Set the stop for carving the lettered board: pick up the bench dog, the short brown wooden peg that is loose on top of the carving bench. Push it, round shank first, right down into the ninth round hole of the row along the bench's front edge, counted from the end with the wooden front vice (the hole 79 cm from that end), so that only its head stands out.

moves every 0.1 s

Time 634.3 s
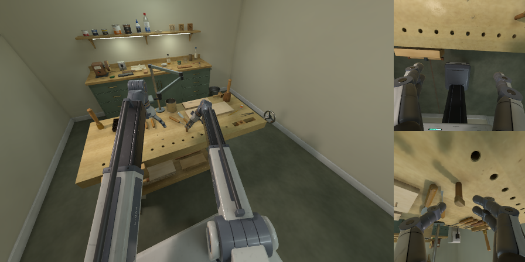C544 R484670448452585521460500408049t500466645i512533646m488533646e517617410 L436625385500600500592500540126t500575645i512426647m488426647e439572361

R485512504499503497500t500503500
R488510504500503498500t500504500i500495500m500495500
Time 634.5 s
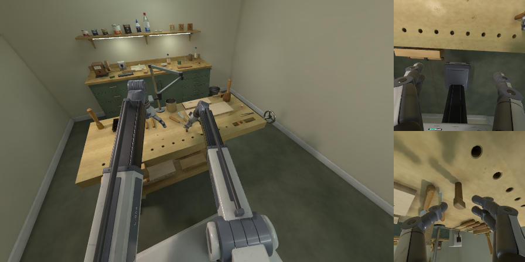C544 R481673449454586521458500409044t500469645i512531646m488531646e513619411 L436625385500600500592500540126t500575645i512426647m488426647e439572361

R490508503500502499500t500508498i500494499m500494499
R495504501t500502500i500498500m500498500
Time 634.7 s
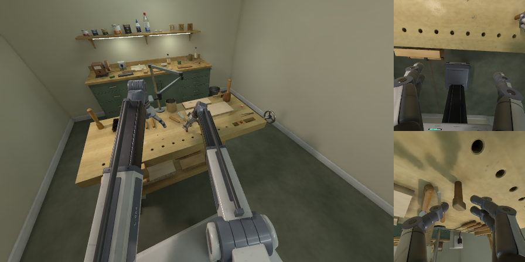C544 R479675449455587521457500410037t500473645i512527646m488527646e511621411 L436625385500600500592500540126t500575645i512426647m488426647e439572361

R498501500t500506499i500495500m500495500
Rt500497501i500501501m500501501
Rt500503501i500496501m500496501
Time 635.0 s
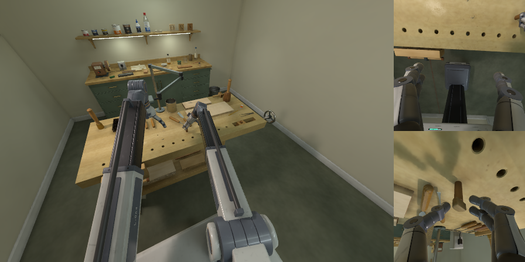C544 R479675450455587522457500410035t500474645i512526646m488526646e510621411 L436625385500600500592500540126t500575645i512426647m488426647e439572361

Rt500503501i500496500m500496500
Ri500495500m500495500
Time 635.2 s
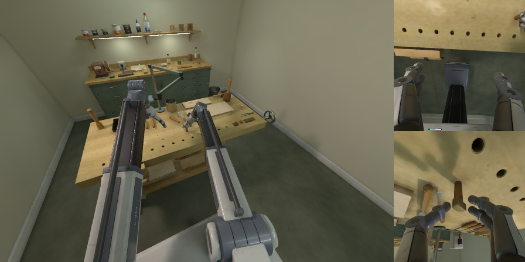C544 R479675450455587522457500410030t500476646i512523647m488524647e510621411 L436625385500600500592500540126t500575645i512426647m488426647e439572361

Rt500505500i500494500m500494500
Rt500505500i500495500m500495500
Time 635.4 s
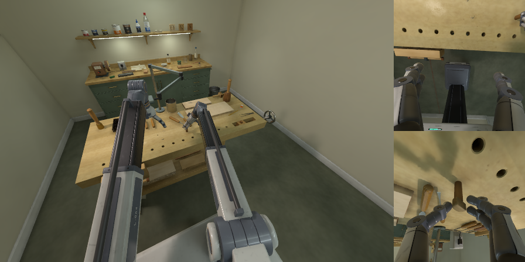C544 R479675450455587522457500410025t500478646i512521647m488521647e510621411 L436625385500600500592500540126t500575645i512426647m488426647e439572361

Rt500505500i500495500m500495500
Rt500505500i500495500m500494500
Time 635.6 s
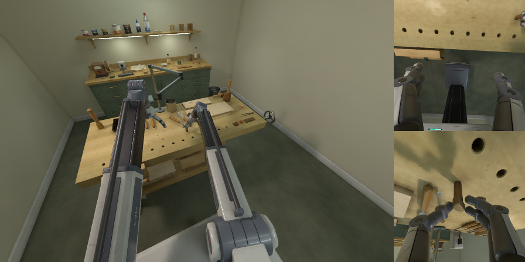C544 R479675450455587522457500410019t500481646i512518647m488518647e510621411 L436625385500600500592500540126t500575645i512426647m488426647e439572361

Rt500505500i500495500m500495500
Rt500505500i500495500m500495500
